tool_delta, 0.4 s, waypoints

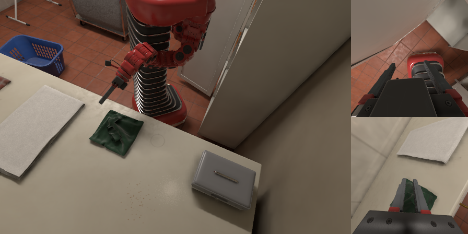R -253 718 510, -59 53 -61, -16 66 73, 18. L 335 1053 1437, 0 100 0, 38 0 -92, 80. Camera 1750, 10 84 53, 99 -12 0

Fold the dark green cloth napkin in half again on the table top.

R478481488496489444500 L500500500500500500500
